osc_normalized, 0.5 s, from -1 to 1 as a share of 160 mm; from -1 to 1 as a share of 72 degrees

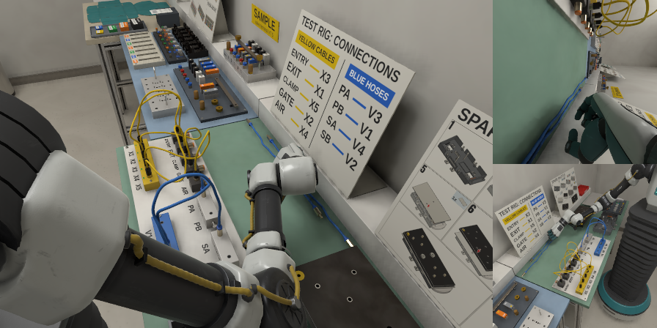R 512 -530 895, 45 -62 -64, 81 59 0, 9, tips 17 30 106, 18 64 108, 6 43 74, -10 40 66, -21 40 59. Base. Camera -151 -354 1480, 77 -4 -64, -5 -100 0

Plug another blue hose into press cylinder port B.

[0.027, -0.047, -0.201, -0.005, -0.005, 0.000, 0.82, 0.000, 0.000, 0.000, 0.000, 0.000, 0.000, 0.000, 0.000, 0.000, 0.000, 0.000, 0.000, 0.000, 0.000, 0.000, 0.000, 0.000, 0.000]
